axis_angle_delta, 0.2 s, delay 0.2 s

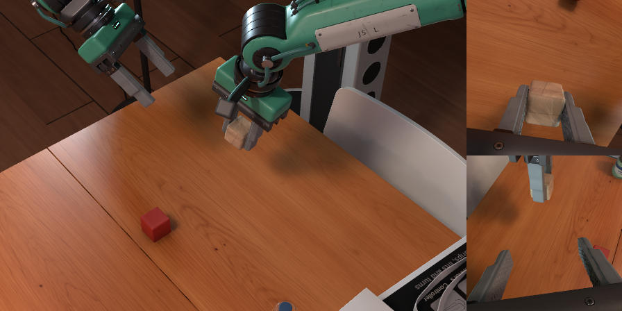R 562 188 215, -33 63 -71, 85 52 7, 75. L 498 315 157, 6 -20 -98, 16 -96 21, 35. Camera 1025 932 952, -44 -53 -72, -76 64 -1

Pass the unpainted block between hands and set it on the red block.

right position: -0.7 2.2 -1.0; rotation: 0.37 0.54 -0.76 12.8
left position: 3.3 -4.9 1.3; rotation: -0.50 -0.06 0.87 13.1; gripper: 0.0
